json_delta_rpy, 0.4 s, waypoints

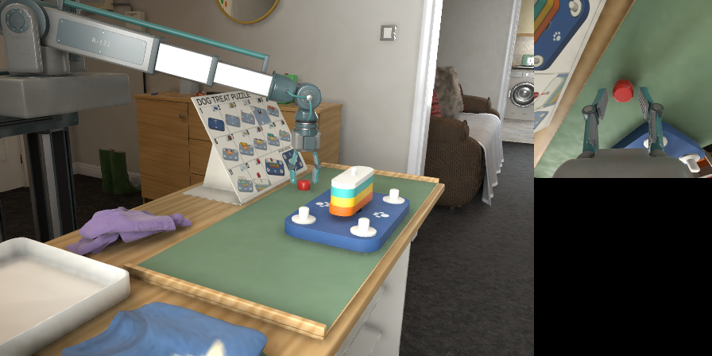R 664 328 39, 0 0 -100, 81 59 0, 51. Camera 1121 -847 389, -42 87 -27, 90 44 1

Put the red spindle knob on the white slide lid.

{"arm": {"position": {"x": 0.1, "y": -0.1, "z": -10.8}, "rotation": {"roll": 0.0, "pitch": 0.0, "yaw": -0.4}}}
